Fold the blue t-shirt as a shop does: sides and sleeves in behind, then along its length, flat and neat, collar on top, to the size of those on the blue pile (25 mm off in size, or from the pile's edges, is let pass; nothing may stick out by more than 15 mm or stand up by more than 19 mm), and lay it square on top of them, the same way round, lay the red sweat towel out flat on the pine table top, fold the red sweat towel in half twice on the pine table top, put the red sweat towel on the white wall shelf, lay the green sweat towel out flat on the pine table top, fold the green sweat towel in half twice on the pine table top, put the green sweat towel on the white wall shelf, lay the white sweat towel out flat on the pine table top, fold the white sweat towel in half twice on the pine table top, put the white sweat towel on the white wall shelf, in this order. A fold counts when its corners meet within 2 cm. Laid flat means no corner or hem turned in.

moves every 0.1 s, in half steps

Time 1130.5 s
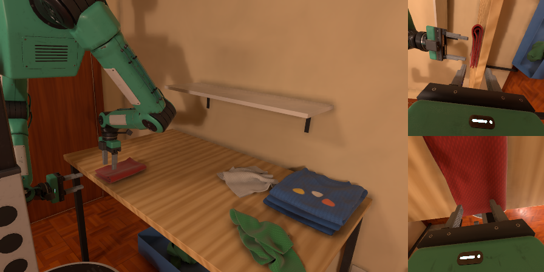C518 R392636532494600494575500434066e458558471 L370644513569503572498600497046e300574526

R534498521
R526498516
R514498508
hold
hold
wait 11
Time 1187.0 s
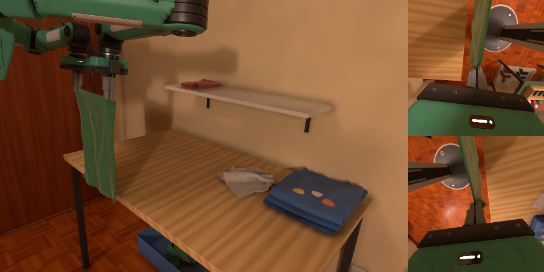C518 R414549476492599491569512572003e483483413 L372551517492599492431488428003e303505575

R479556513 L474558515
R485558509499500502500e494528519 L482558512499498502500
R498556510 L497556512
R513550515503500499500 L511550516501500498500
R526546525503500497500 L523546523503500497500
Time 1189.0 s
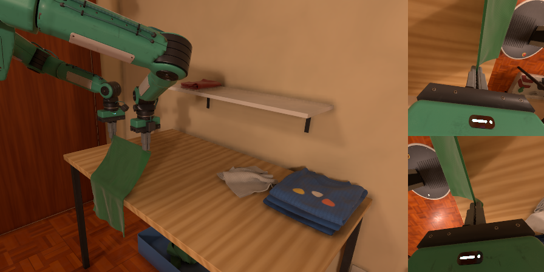C518 R439606507499600499569502572002e473509429 L396607547499600499431499428003e308524567

R531544529 L528542530
R531544529 L527542529503498499500
R531544529 L527542529
R530544531 L528542530
R532542531 L528540532
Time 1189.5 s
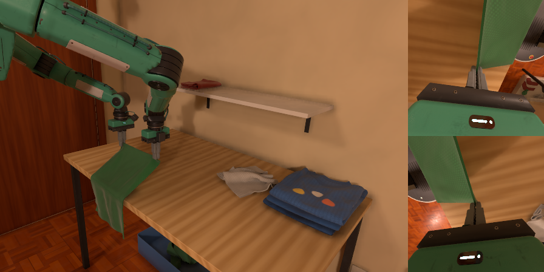C518 R448619516499600500569501572002e467517435 L404619555500600499431499427003e316529562

R532542531 L528540532
R532542531 L529540532
R533540530 L528538532
R526532525 L524530526
R519522517 L516520518
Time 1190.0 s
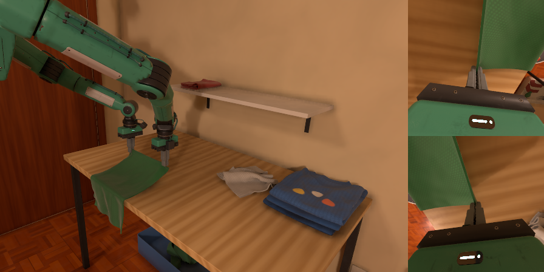C518 R455630524499600500569501572002e458525443 L411629563500600499431499427003e326534556

R512510507 L507508509
hold
hold
hold
hold
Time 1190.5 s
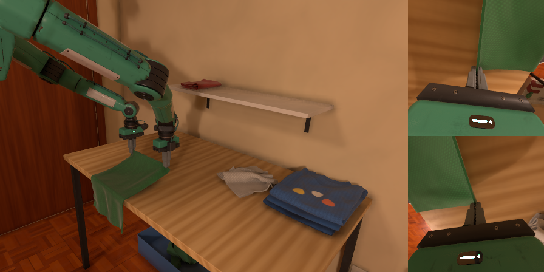C518 R456631525500600500569500572002e456526445 L412630564500600500431500427003e328534555

hold
hold
hold
hold
hold
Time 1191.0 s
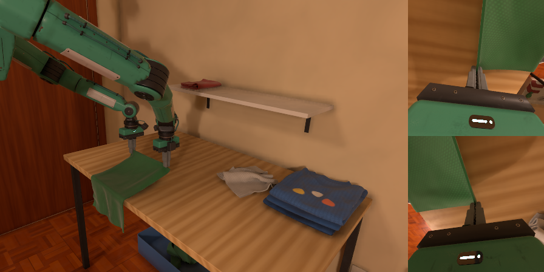C518 R456631525500600500569500572002e456526445 L412630564500600500431500427003e328534555

hold
hold
hold
hold
hold
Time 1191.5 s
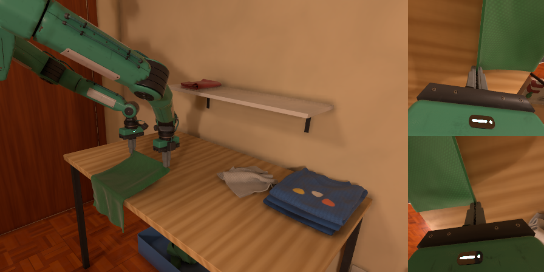C518 R456631525500600500569500572002e456526445 L412630564500600500431500427003e328534555

hold
hold
hold
hold
hold
hold
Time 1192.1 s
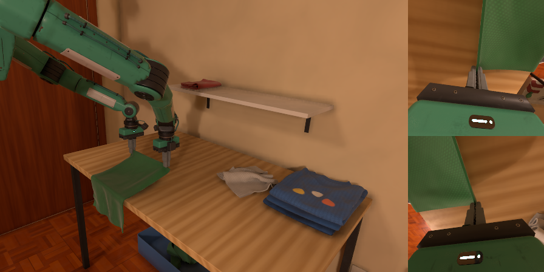C518 R456631525500600500569500572002e456526445 L412630564500600500431500427003e328534555

hold
B502500500
B509500500
B519500500
B529500500
B537500500
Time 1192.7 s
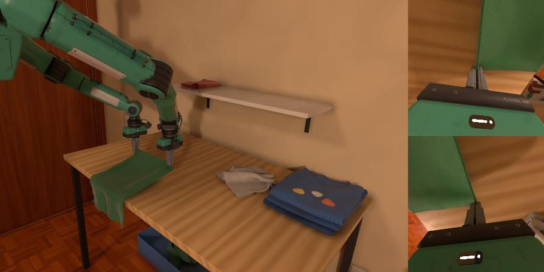C518 R461630530500600501569500572002e461526451 L417630569500600500431500427003e334534560

B542500500
B546500499
B547500499
B546500500
B542500500
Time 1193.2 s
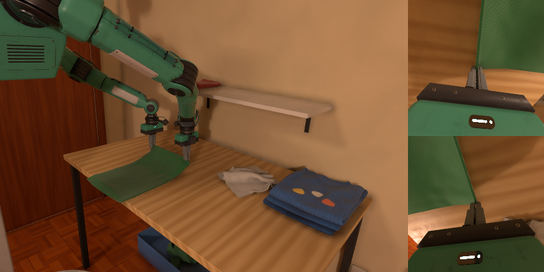C518 R479631548499600500569500572002e478526468 L434631587500600500431500428003e350534578

B538500500
B531500500
B522500500
B512500500
hold
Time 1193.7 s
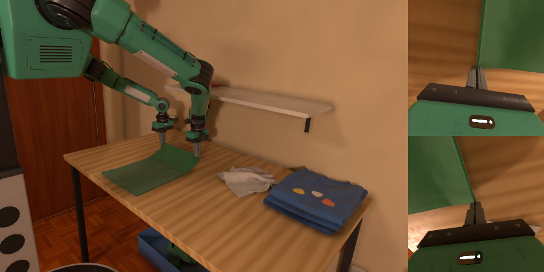C518 R489631559499600500569500572002e488526478 L445631598500600500431499428003e360534589

hold
hold
hold
hold
hold
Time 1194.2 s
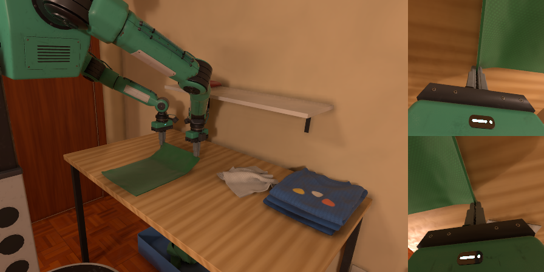C518 R489631559500600500569500572002e488526478 L444630597500600500431500428003e360534588

hold
hold
R501502498 L498502499
R504512502501500498500 L502510501
R507520505 L503518503
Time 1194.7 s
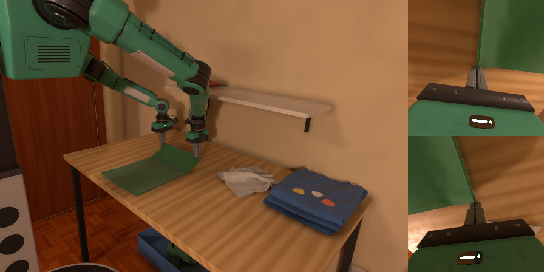C518 R489632559500600501569500572002e487527479 L444632597500600500431500428003e361535587

R508524506503500497500 L504522506503500499500
R508526506504500495500 L504524506503500497500
R507526505 L503524508
R508528506502500495500 L503524508503500497500
R509526504505500493500 L504522506
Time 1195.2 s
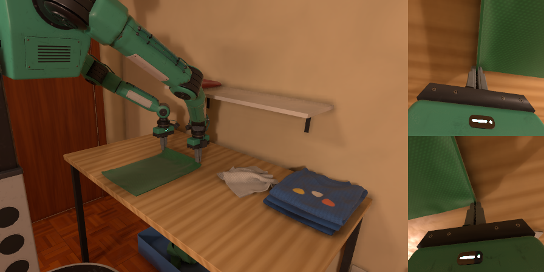C518 R491640561502600503569496572002e479532483 L446639599502600501431502428003e365538583

R507522503 L504518506503498499500
R506514501502500496500 L503512503503498499500
R503504499
R502500496
hold
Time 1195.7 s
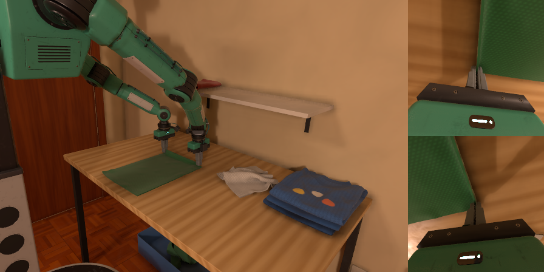C518 R492644562504600505569494572002e475534485 L447642600502600502431503428003e367539580

R500496496
hold
R502494496501500498534 L497496501500500500533
R502490496 L499494502
R501486498 L503490503
